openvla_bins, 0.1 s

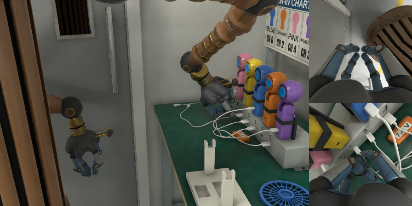R 314 43 1295, 63 69 35, -77 62 16, 0, tips 0 35 115, 12 4 180, -1 -7 139, -13 4 179. L -249 263 1269, 16 87 46, 82 14 -56, 16, tips 0 18 179, 18 0 178, 0 -18 179, -17 0 178. Base. Camera 1386, -4 -92 -38

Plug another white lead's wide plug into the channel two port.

127 128 128 128 128 128 0 128 128 128 128 127 128 128 128 128 128 128 128 128 128 128 128 128 128 21 128 128 128 128 128 128 128 128 128 128 128 128 128 128 128
